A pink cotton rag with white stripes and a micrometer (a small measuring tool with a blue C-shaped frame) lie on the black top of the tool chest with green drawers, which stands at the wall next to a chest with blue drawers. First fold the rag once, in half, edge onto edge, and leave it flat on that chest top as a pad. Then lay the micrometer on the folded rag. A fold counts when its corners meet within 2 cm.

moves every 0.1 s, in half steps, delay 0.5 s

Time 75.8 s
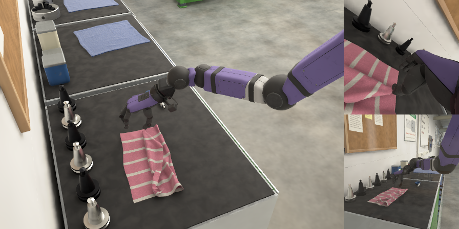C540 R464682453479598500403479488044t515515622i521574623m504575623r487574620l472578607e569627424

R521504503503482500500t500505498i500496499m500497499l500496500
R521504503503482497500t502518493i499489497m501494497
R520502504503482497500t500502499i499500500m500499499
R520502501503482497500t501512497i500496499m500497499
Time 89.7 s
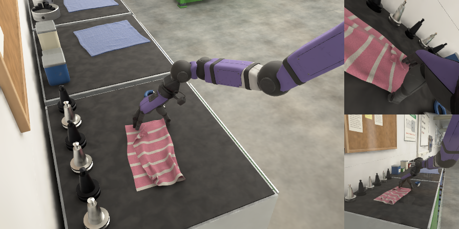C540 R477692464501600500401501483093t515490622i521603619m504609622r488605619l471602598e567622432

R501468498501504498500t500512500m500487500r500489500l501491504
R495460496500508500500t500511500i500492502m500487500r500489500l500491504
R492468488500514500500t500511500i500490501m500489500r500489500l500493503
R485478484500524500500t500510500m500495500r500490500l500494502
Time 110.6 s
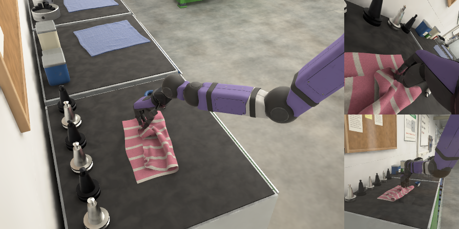C540 R470691465497600502417497556000t517543622i521560622m504550624r487549619l472552607e568630413

R500498500t503527483i499485495m501489493
Rt503528483
Rm502491495
Ri500483495
hold
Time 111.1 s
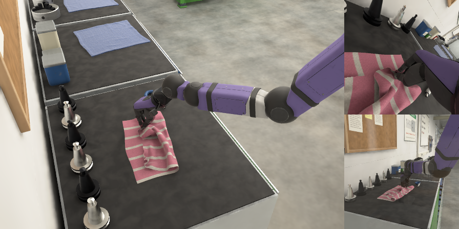C540 R470691465497600502417497556000t517547621i521560622m504549624r487549619l473551606e568630413

hold
Rl500499500
Rm501495497
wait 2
R496490499
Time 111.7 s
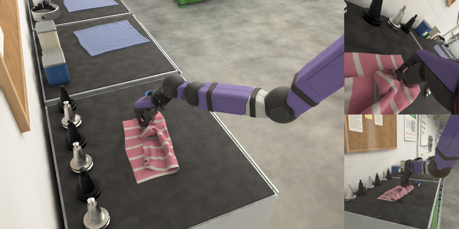C540 R470690465497600502417497556000t518550620i522561623m504543621r487549619l473551606e568630413

R493482499
R485480503500498500500
R478488507498496499500
R471490512498496499500
R471492512497496497500
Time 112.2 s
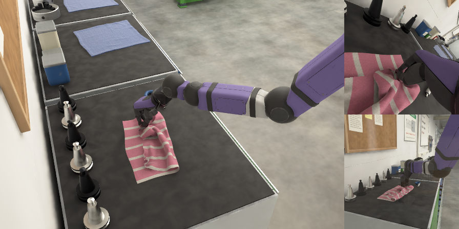C540 R470690465497600502417497556000t518550620i522561623m505544621r487549619l473550606e568630413

R474494509
R477494509498498496500
R486496504500498497500
R493496502500498500500
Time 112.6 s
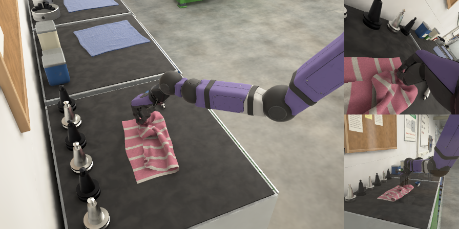C540 R466687466498600502416497554000t518550620i522561623m505544621r487549619l473550606e564627415

hold
hold
R500500500
hold
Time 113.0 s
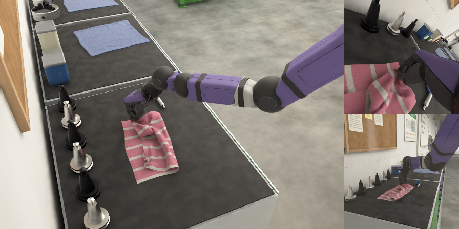C540 R461686468500600500415500553000t518550620i522561623m505544621r487549619l473550606e559623418

R497502503
R489506506
R482510511
R481512513
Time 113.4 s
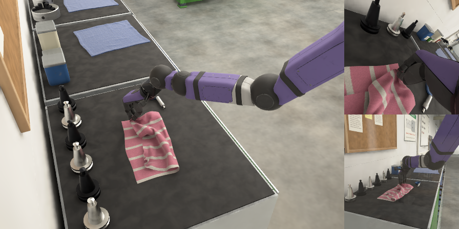C540 R461686468499600500415499552000t518550620i522561623m505544621r487549619l473550606e559623418

R483512514
R484510513
R487506510500502500500
hold
R500502500
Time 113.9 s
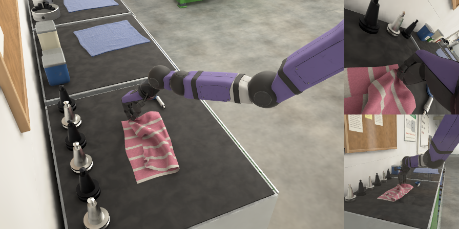C540 R459687469500600500415500552000t518550620i522561623m505544621r487549619l473550606e555620420

hold
hold
hold
R496500502t502524484
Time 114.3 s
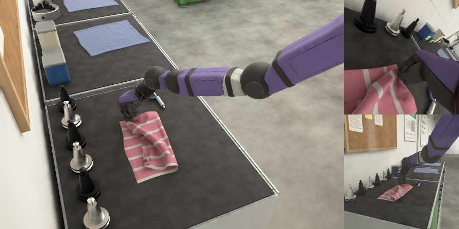C540 R456689472500600500415500553000t518550620i522561623m505544621r487549619l473550606e551615422

R493500505t500514491i498489497m499502499r500505501l499505501
R490498505t498492500i499501500m499515502r500515501l498512502
R492500506t497476502i500510501m499527504r499523502l499516502
R493500505t497473503i499512501m499526503r501514500l501517500
R492500506t497478502i499508500m500517500r501507499
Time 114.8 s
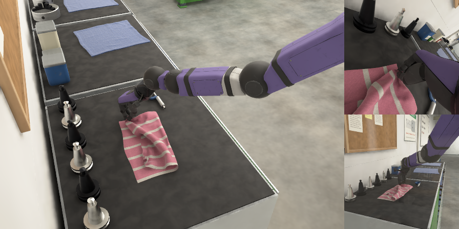C540 R456689472500600500415500553000t518550620i522561623m505544621r487549619l473550606e551615422

R490500505t499492500m500505499r500503498l501507500
R492500506
R490498505t500501500r500502500l500501500
R493500505m500499500
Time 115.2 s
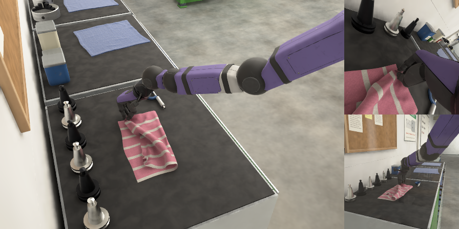C540 R454689473500600500415500553013t516537621i522567623m504563624r487567621l471564608e549612423

R492500503
hold
hold
R500500500
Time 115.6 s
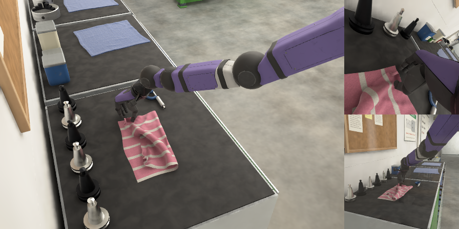C540 R452689474499600500415499553033t515523622i521572623m504572623r487571619l472573608e546609425

hold
hold
hold
R491498498503496503500
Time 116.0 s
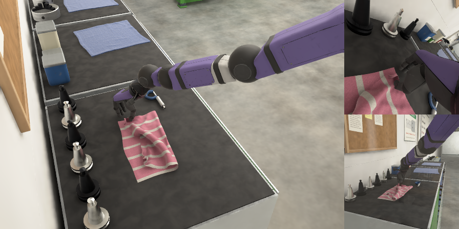C540 R451689475500600500415500553032t515524622i521572623m504571623r488572620l472573608e544606426

R481498497505494507500
R474498496506494511500
R476498498507494514500
R478500495510492516500
R483502496511494518500
R488502495508496512500
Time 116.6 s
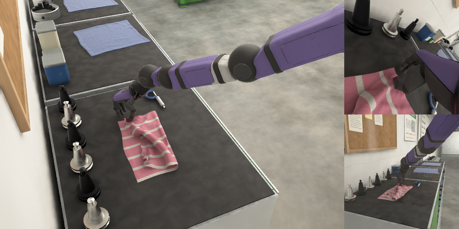C540 R450689475498600501414498552032t515524622i521572623m504571623r488572620l472573608e543605426

hold
hold
hold
hold
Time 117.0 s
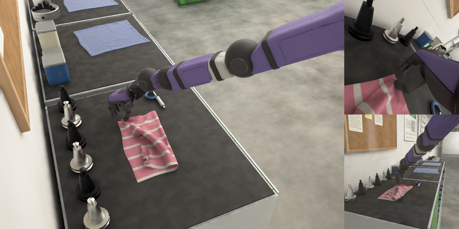C540 R445689474488599507413487547032t515524622i521572623m504571623r488572620l472573608e542604426

R500502500
R500504500e497498503
R499506502e499504502
R500508500e502508501
R500508500e502508501
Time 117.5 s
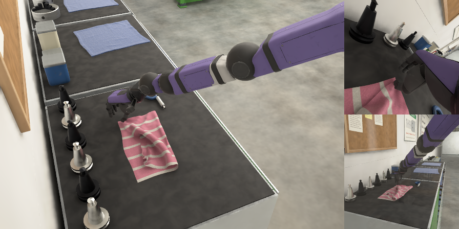C540 R444689474485598509413482546032t515524622i521572623m504571623r488572620l472573608e542604426

R500506500e502506501
Re502506501
R500500500e500498500
R501500498t501499501e500498500
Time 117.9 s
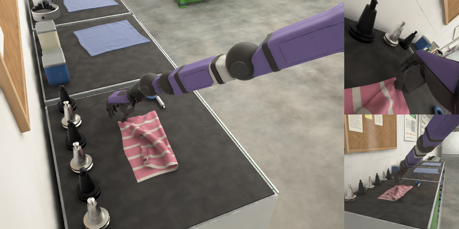C540 R444690474485598509413482546032t515524622i521572623m504571623r488572620l472573608e542605426

hold
hold
hold
R501484498
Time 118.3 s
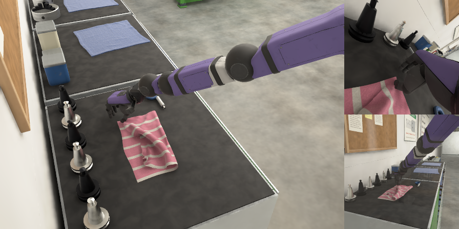C540 R443690474485598509413482546031t515525622i521572623m504571623r488572620l472573608e542605426

R503466497
R510452485500492500500t500499500
R515448473500484497500
R527464457500474494500
R530484444500466494500
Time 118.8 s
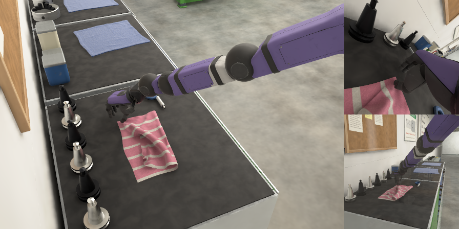C540 R443690474485598509413482546031t515525622i521572623m504571623r488572620l472573608e543607425

R532496438500462494500t500501500
R532500435498462493500
R531500434499460492500
R531500434499460492500
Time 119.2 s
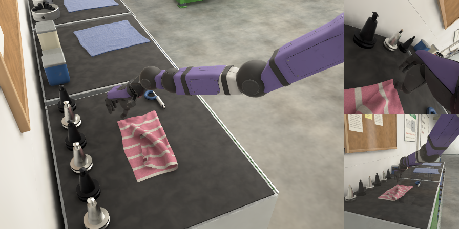C540 R446680470486599508410484540033t515523622i521572623m504571623r488572620l472573608e553619421

R532500435498460493500
R532500435497460492500
R532500435497460492500
R528498434497460492500
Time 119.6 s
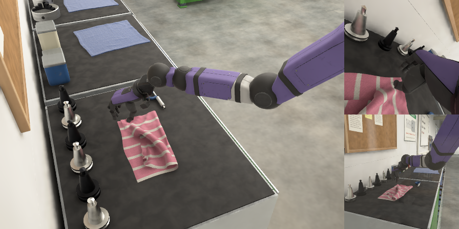C540 R452679457489599505402488515032t515524622i521572623m504571623r488572620l472573608e561625420

R531500434497462492500
R529498435497462492500
R529500433498460493500
R529502433500460494500
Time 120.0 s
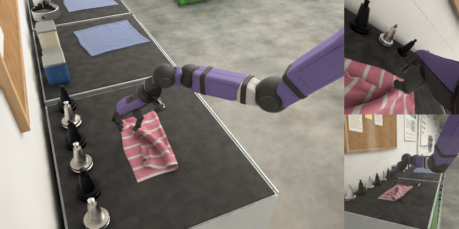C540 R459679444493600502401493488032t515524622i521572623m504571623r488572620l472573608e563626420

R529504433498462496500
R525506437497466497500
R514504459496478499500
hold
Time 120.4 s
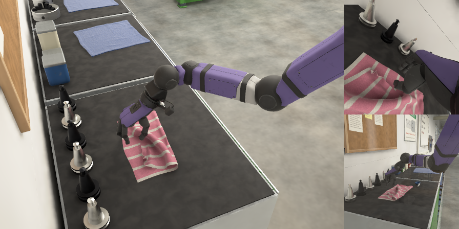C540 R466679431498600501407498463032t515524622i521572623m504571623r488572620l472573608e562625421

hold
R500498500500500500500
hold
R500500500
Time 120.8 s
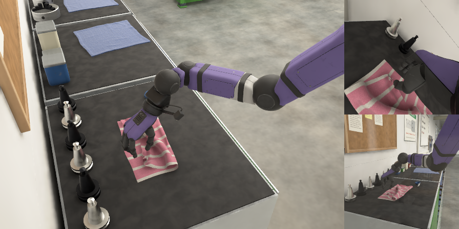C540 R471680418500600501419500441032t515524622i521572623m504571623r488572620l472573608e561625420

R500506503
R502520507
R505532510
R506538508
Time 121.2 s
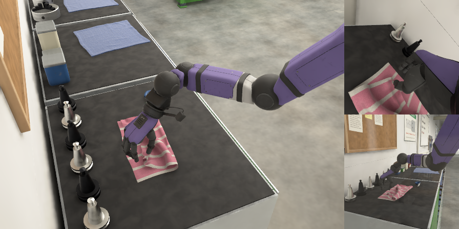C540 R471680417500600500420500439032t515524622i521572623m504571623r488572620l472573608e561625420

R505536507
R503532503
R502522501
hold
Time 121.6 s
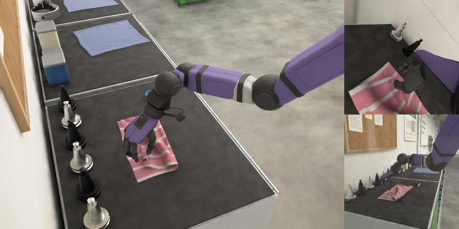C540 R472682418500600500420500439032t515524622i521572623m504571623r488572620l472573608e561625420

R500504500
hold
hold
Rt500504500i500497500m500497500r500496500l500499500
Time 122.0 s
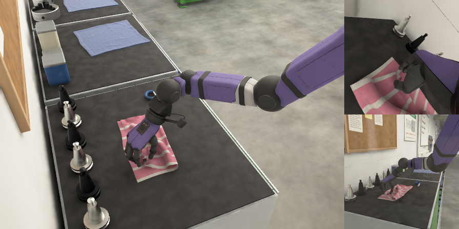C540 R472689419500600500420500439032t515524622i521572623m504571623r488572620l472573608e562626420

Rt500506500i500495500m500495500r500494500l500497500
Ri500495500m500495500r500494500l500497500
Rt499505500i501495500m500495500r500494500l500496500
Rt499505500i501495500m500495500r500494500l500496500
Rt500505499i500494499m500495500r500494500l500495500
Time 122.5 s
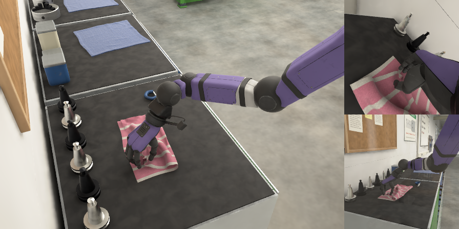C540 R472690419500600500420500439031t515524622i521572623m504571623r488572620l472573608e562626420

Rt500505500i500495499m500495500r500494500l500495500
Rt500504500i500496499m500495500r500494500l500494500
Rt500503500i500499500m500495500r500494500l500494500
Rt500505500m500495500r500494500l500494500
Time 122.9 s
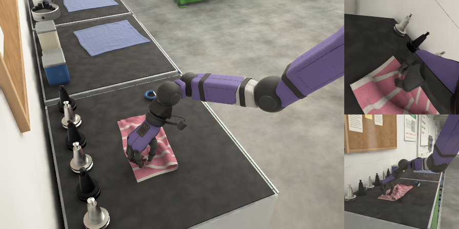C540 R472690419500600500420500439018t515531622i521565623m504564623r488564620l472569608e562626420

Rt500505500m500495500r500494500l500494499
Rt500505500i500497499m500495500r500494500l500494499
Rt500505500i500496499m500495500
Rt500505500m500494500l500499500
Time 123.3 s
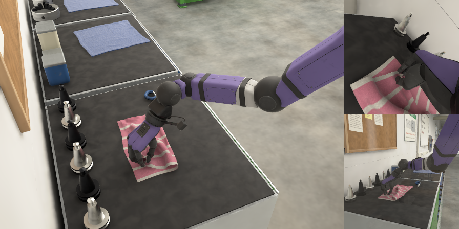C540 R472690419500600500420500439007t515537622i521559622m504558623r488556620l472562608e562626420

Rt500506499i500502500
Rl501496499
hold
Ri500502501
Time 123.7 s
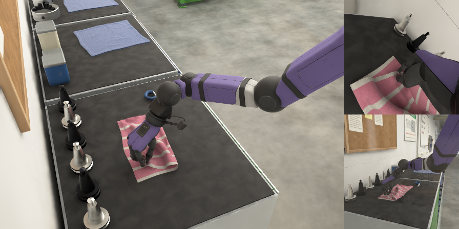C540 R472690419500600500420500439000t515541622i521558622m504552623r488549620l472555607e562626420

Rt500509496i500503501m501495497r500503500l500502501
Rt501518491i499497499m501492496
Rt503525486i499490497m502490494
Rm502490495
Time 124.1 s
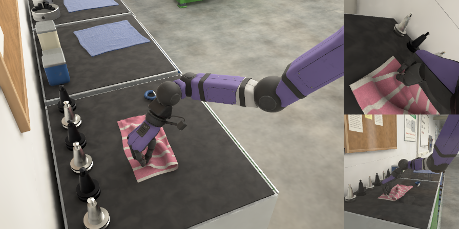C540 R472690419500600500420500439000t516543623i521559622m503551625r488547620l472552607e562626420

R502500501
Rl500499500
R502502501
hold
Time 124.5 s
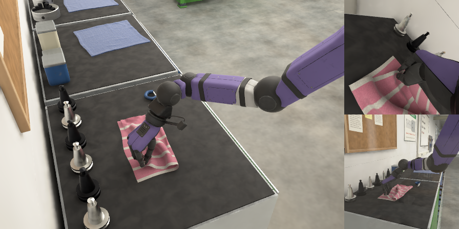C540 R472690419500600500420500439000t517547621i521562622m503550624r488550620l472553607e562626420

hold
hold
hold
hold
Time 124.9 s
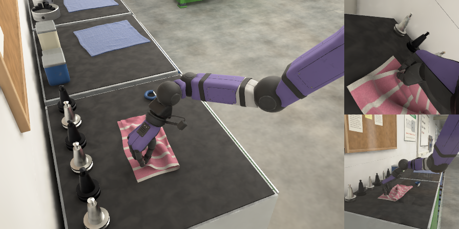C540 R473690420500600500420500439000t517548621i521562622m504551624r488550620l472553607e562626420

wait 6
R503490497501498498500
R505482494501496498500
R505476488500494500500
R506480484500492500500
R505486478500490500500
R505492473500488500500
R504498471498488499500
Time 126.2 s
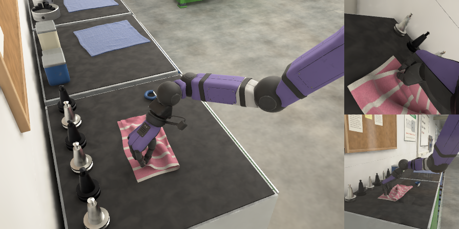C540 R473689419500600500421501439000t517548621i521562622m504550624r488550620l472552607e562626420

R502498473498490499500
hold
R502500494500498500500
hold
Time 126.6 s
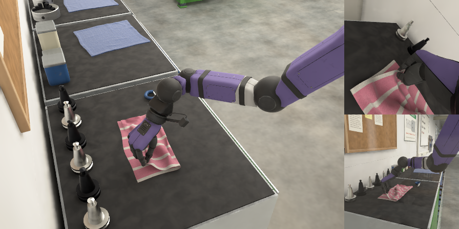C540 R474686416500600501425500434000t517548621i521562622m504550624r488550620l472552607e562626419

R500500500
hold
hold
hold
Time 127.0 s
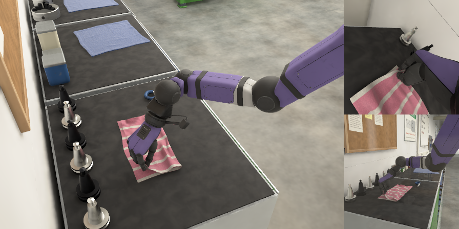C540 R475685411500600500428500430000t518548621i521562622m504550624r488550620l472552607e561625418

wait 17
R494508500
R490516499
R486518498
R489516498
R490510499
hold
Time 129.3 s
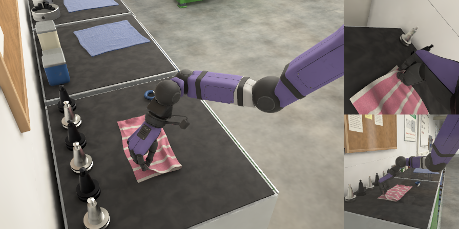C540 R474686412500600500428500430000t518548621i521562622m504550624r488550620l472552607e560625418

hold
hold
hold
hold
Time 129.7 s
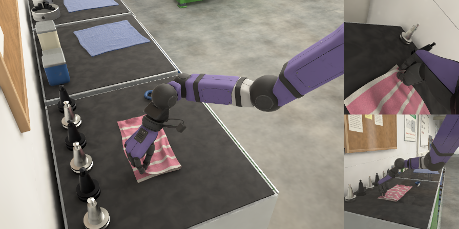C540 R472689411501600500428501430000t518548621i521562622m504550624r488550620l472552607e559624418

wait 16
R497500497t501520489i500490497l500501500
R495500493t499509494i500495498m500498497r499506500l499506501
R494500492t498489500i500503500m499511499r499514501l499514502
R494500495t497477501i500508500m500519499r500519500l500517501
R494500495t497473502i500509501m500519500l501512500
R492500493t498483501m500512499r501508499l501507500
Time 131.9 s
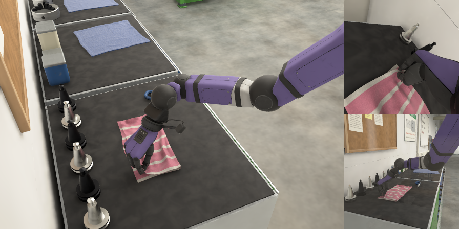C540 R472689411500600500428500430000t518548621i521562622m504550624r488550620l472552607e559624418

R494500492t500494501m500504500l501504500
R492500493i499500500
R492500493t500501500i500499500
R492500493
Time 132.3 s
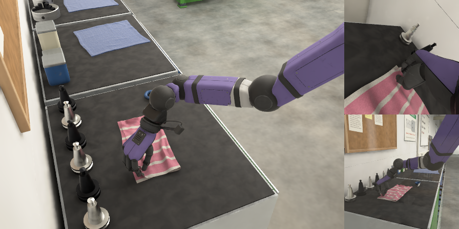C540 R470689410500600500428500430023t515530621i521569623m504567623r487568620l472569608e558624418

R494500495
hold
R498500499
hold
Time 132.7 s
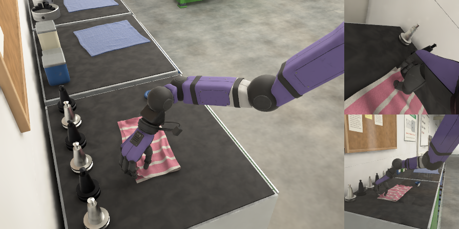C540 R469689408500600500429500430032t515524622i521571623m504571623r488571620l473573608e557623417

hold
R497496492495494506500
R495494485489490509500
R491496479488488511500
R491498479488490511500
R493502478489490509500
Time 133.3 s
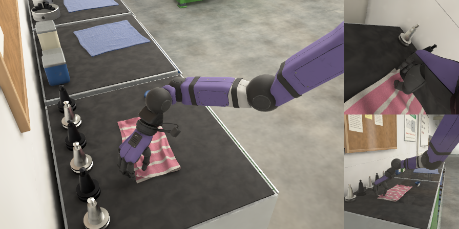C540 R468689408500600500428500430031t515524622i521571623m504571623r488571620l473573608e556623417

R494502482491494508500
R495502488493496505500
hold
hold
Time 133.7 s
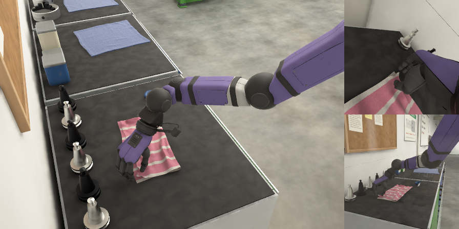C540 R467688404495600494433492426031t515524622i521571623m504571623r488571620l473573608e555621418

R500500500
hold
R500502500
R500508500
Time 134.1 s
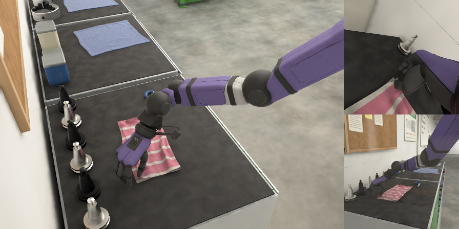C540 R465689401491599488437485424031t515524622i521571623m504571623r488571620l473573608e553620419

R500512500
R501512498
R500508500
R501508498
R501500498t500498501
